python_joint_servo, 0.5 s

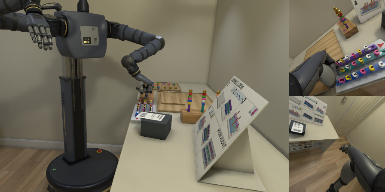R joints 67 97 -48 130 78 -77 46, 415 -400 352, 0 0 -100, 98 -18 0, 96, tips 15 -30 113, 21 123 113, 4 124 114, -13 124 110, -29 118 91. L joints 78 24 -108 106 46 -98 136, 490 119 81, 0 0 -100, -68 -73 0, 0, tips 21 -44 81, 17 -48 125, 6 -44 75, -10 -40 66, -22 -38 60. Torso joints 750. Base. Camera 1311 -761 410, -66 70 -26, 72 69 4
right.servo_j([1.170, 1.688, -0.835, 2.262, 1.366, -1.341, 0.798])
right.gripper.move(0.096)
right.move_thumb(0.015, -0.030, 0.113)
right.move_index(0.021, 0.123, 0.113)
right.move_middle(0.004, 0.124, 0.114)
right.move_ring(-0.013, 0.124, 0.110)
right.move_little(-0.029, 0.118, 0.091)
left.servo_j([1.354, 0.427, -1.877, 1.852, 0.797, -1.713, 2.371])
left.gripper.move(0.000)
left.move_thumb(0.021, -0.044, 0.081)
left.move_index(0.017, -0.048, 0.125)
left.move_middle(0.006, -0.044, 0.075)
left.move_ring(-0.010, -0.040, 0.066)
left.move_little(-0.022, -0.038, 0.060)
torso.move(0.750)
base.move(0.000, 0.000, 0.000)

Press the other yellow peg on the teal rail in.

right.move_thumb(0.015, -0.030, 0.112)
right.move_middle(0.004, 0.123, 0.114)
right.move_ring(-0.013, 0.124, 0.111)
right.move_little(-0.029, 0.120, 0.090)
left.servo_j([1.343, 0.420, -1.881, 1.844, 0.789, -1.710, 2.376])
left.move_thumb(0.021, -0.045, 0.081)
